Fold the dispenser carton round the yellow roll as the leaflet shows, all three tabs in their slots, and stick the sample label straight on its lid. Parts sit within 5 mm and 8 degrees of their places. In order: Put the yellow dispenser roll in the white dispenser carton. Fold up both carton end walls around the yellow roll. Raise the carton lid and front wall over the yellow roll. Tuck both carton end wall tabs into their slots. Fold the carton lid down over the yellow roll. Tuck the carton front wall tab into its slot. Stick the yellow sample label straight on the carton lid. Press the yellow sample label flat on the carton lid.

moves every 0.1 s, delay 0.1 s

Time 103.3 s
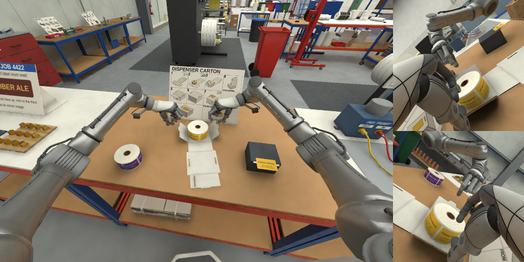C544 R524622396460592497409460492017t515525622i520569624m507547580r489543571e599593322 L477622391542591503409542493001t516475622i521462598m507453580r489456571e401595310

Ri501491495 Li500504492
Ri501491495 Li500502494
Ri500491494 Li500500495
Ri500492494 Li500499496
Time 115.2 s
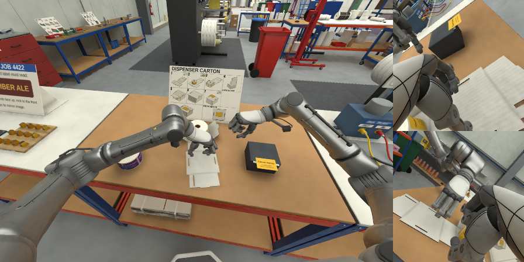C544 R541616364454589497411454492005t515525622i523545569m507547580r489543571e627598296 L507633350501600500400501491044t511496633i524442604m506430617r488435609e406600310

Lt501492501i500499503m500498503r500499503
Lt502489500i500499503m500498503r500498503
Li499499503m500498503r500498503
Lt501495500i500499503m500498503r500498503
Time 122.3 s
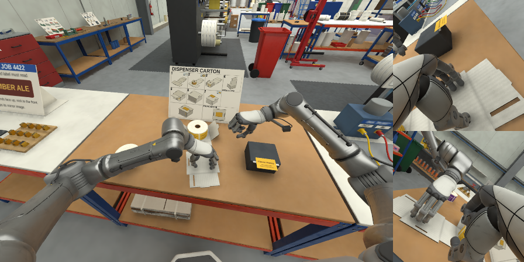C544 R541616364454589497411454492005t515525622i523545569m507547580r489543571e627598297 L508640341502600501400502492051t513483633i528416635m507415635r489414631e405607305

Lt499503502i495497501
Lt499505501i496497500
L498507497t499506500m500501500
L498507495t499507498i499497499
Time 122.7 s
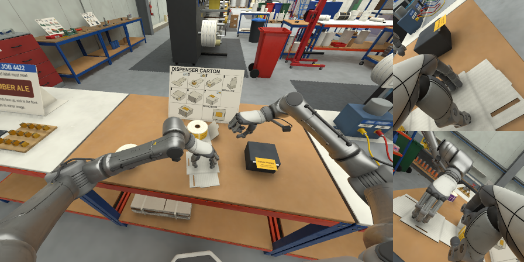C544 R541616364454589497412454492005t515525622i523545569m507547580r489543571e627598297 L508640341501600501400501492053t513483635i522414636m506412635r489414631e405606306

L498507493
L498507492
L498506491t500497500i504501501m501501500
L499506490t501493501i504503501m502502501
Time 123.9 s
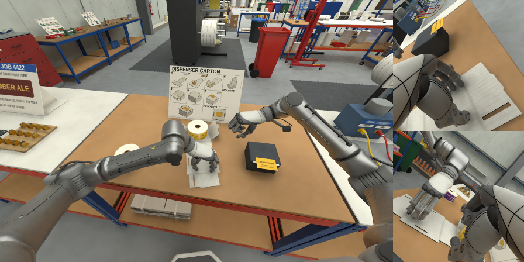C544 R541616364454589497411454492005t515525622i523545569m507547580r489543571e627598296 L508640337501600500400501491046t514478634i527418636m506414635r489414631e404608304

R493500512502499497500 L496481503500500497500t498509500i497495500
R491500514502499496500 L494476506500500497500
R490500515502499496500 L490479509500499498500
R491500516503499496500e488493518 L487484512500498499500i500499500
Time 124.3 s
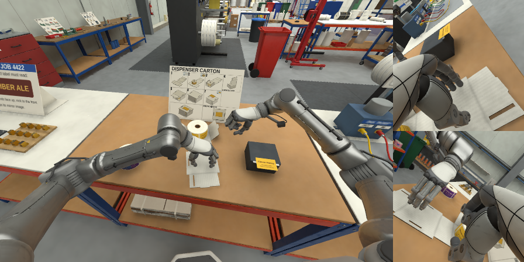C544 R538616370458591498410458490005t515525622i523545569m507547580r489543571e624597301 L507632339504600500400504491051t513482634i525415636m506414636r489414631e402605305

R491501515503499496500 L483487514500497500500
R490500515503500496500 L479489516501497500500
R490500515503500496500 L476490518501497500500
R490500516503500495500 L474490520501498500500
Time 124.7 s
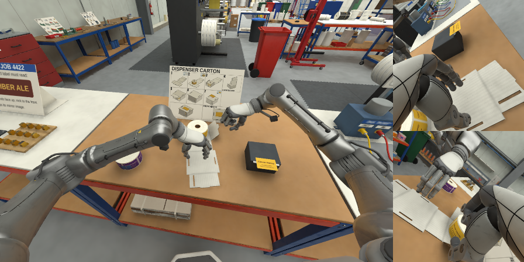C544 R534617377463593501408464487005t515525622i523545569m507547580r489543571e619595308 L499627345505600501401505487053t513484634i525414636m506414636r489414631e398600305

R490501515503499495500 L474492520501498500500
R490501515503499496500 L475493521501497500500
R490501514503499496500 L477495520501497500500
R490501515503500496500 L479495520501497500500
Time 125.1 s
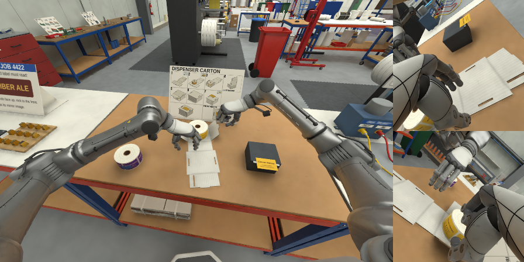C544 R531618384469595504406470485005t515525622i523545569m507547580r489543571e613593314 L489624355505600502402505483053t513484634i525414636m506414636r489414631e392595304

R490501514503500496500 L483497520501497500500
R489501514503499496500 L485497521501496500500
R490501515503499497500 L487497523501496501500
R490501516503499499500 L488498524502496501500
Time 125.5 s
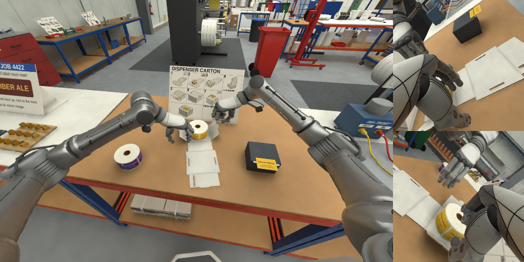C544 R527619391475596507404476483005t515525622i523545569m507547580r489543571e606591320 L481623364505600503402505479053t513484634i525414636m506414636r489414631e389593304

R490501516503499500500 L490499526502496500500
R489502515503499500500 L491499528502496500500
R490501516503499500500 L492499529502496500500
R490502516503499500500 L493500530502496500500
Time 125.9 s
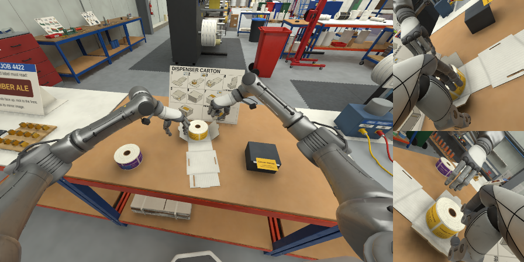C544 R522620398474596510405477480005t515525622i523545569m507547580r489543571e599589325 L477623376504600505404505473053t513484634i525414636m506414636r489414631e391590306

R491502515503499500500 L494499530502496500500
R490503514503498500500 L495499529502496500500
R491502513503498500500 L495499528502496500500
R491503512503499499500 L495500527502496500500
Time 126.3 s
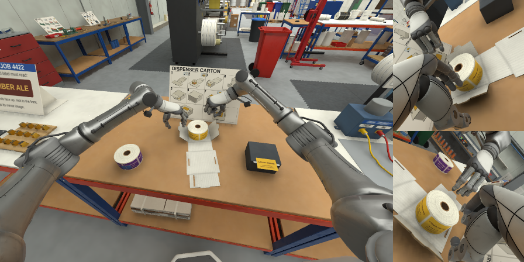C544 R518622405474596512406477477005t515525622i523545569m507547580r489543571e591587329 L475623389504600507405506468053t513484634i525414636m506414636r489414631e396588310

R491505511503500499500 L496500528502496500500
R491507511502500500500 L497500528502496500500
R492511510 L498503528502495500500
R494514508501500500500 L498507527503495500500
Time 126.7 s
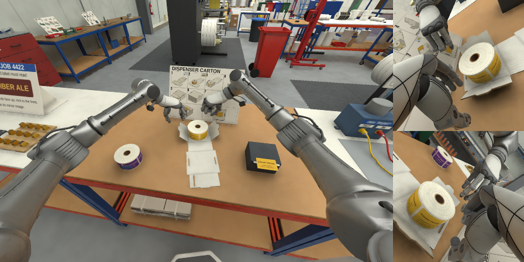C544 R515624411474595514406478475005t515525622i523545569m507547580r489543571e584586332 L473624402504600509408507463053t513484634i525414636m506414636r489414631e402585315

R495516504 L498514521
R497516501 L499519513502498500500
R499516499 L500522506
R500515499 L500522501
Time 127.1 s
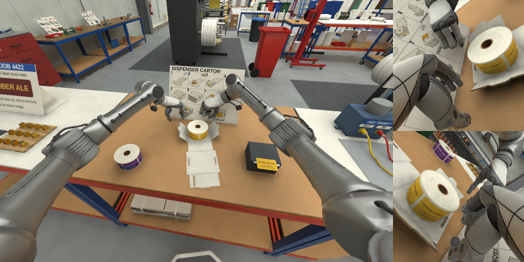C544 R513632413474595515406478475005t515525622i523545569m507547580r489543571e578587333 L472631410504599511409508459053t513484634i525414636m506414636r489414631e409586317

R500512499 L500518498
R499508498 L500514497
R500503498 L500508498
R500500498
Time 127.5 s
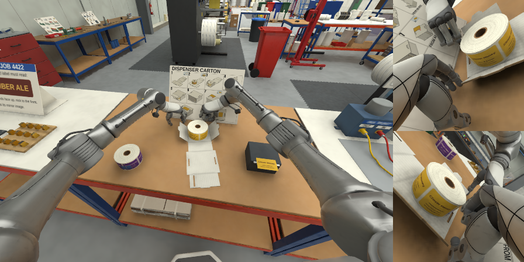C544 R513637413474595515406478475005t515525622i523545569m507547580r489543571e576589333 L472638410504599511409508459053t513484634i525414636m506414636r489414631e411589317

hold
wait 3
R500498497
hold
hold
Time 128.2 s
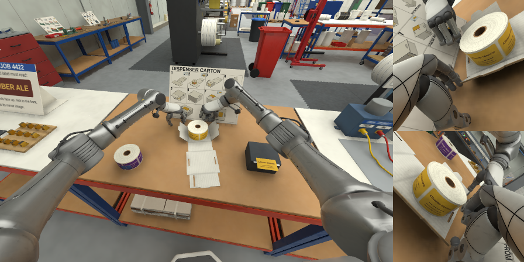C544 R513637413474595515406478475005t515525622i523545569m507547580r489543571e576589333 L472638410504599511409508459053t513484634i525414636m506414636r489414631e411590316

hold
R501497497 L500498497
R502494496 L500497496
R503493495 L500497495
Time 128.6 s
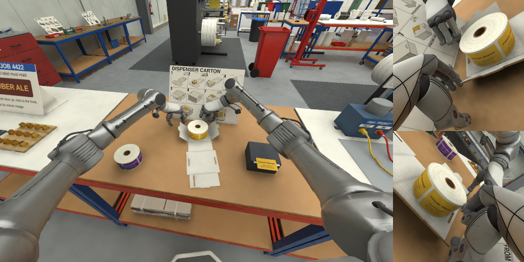C544 R513636413474595515406478475005t515525622i523545569m507547580r489543571e577589332 L472638410504599512409508459053t513484634i525414636m506414636r489414631e411590316

R503493494e504495501 L500497494
R502495493 L500498493
R501496493 L500499492
R500499492 L500500492
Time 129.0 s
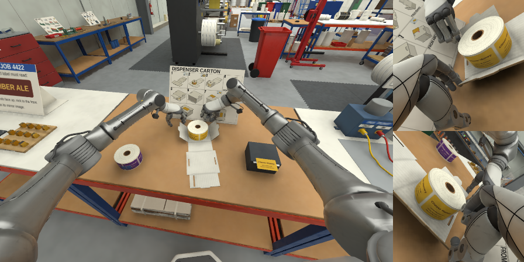C544 R514635411474595515406478475005t515525622i523545569m507547580r489543571e581589332 L472638408503599512409508459053t513484634i525414636m506414636r489414631e409591315

R501499491 L500499492
R501499490 L500499491
R500499488 L501499488i500500499
R500498486 L501499486
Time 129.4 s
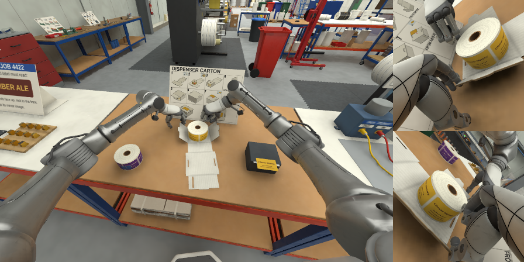C544 R515635408474595515406478475005t515525622i523545569m507547580r489543571e584591329 L472638405503599512409508459054t513484634i525414636m506414636r489414631e407592314

R501498484 L500500484
R501498482 L500499482
R500499480 L501499480i499501500
R501499479 L501499479i499501501
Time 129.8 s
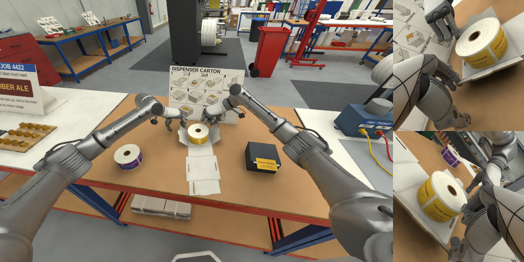C544 R515634401474595516406479475005t515525622i523545569m507547580r489543571e590594326 L473638398503599512409508459054t513484634i525414635m506414636r489414631e403595310

R502500479 L501499479i500502501
R502500478 L501499479i501503501
R501499478 L502499478
R501500478 L501499479i501501500
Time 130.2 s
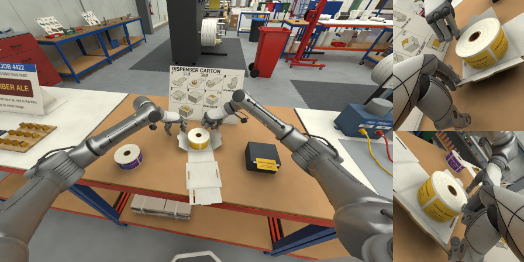C544 R516635392474595516406479475005t515525622i523545569m507547580r489543571e597598321 L474638390503599512409508458053t513484634i525416636m506414636r489414631e398598306

R502500478 L502499479i501499500
R502500480 L501500481i501497499
R501499482 L501499483i501495499
R501498485 L501499485i500495498
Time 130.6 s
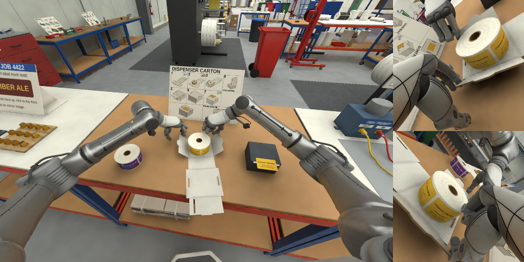C544 R516635384474595516406478475005t515525622i523545569m507547580r489543571e603601316 L474638382503599512409508459053t513484634i526415636m506414636r489414631e394601302

R501499486 L502499486i499496499
R500499488 L502500487i498499499
R500499490 L501500489i498503501
R501499493 L501499492i499505502e498498500
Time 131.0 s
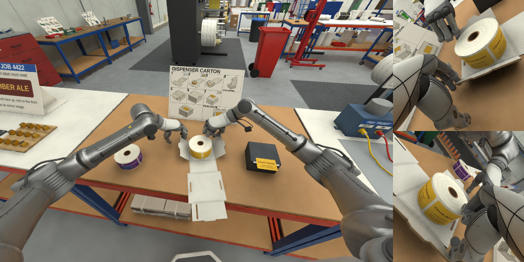C544 R517635379474595515406478475005t515525622i523545569m507547580r489543571e606602313 L475638377504599512409508459055t513484634i524411634m506414636r489414631e391602299

R501499495 L500499495i501506502
Li503506501
Li503506500
R499499499 Li503503499
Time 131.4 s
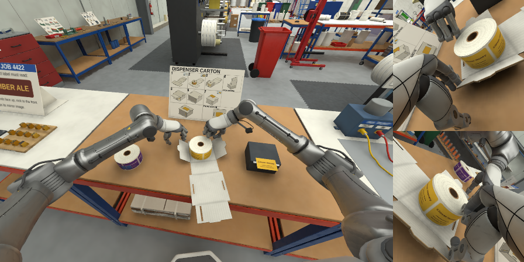C544 R517635377474595515406478475005t516525622i523545569m507547580r489543571e607603312 L475638375503599512409508459052t513484634i525417636m506414636r489414631e390602298

Li502499499
Li500495499
Li497494499
Li496493499
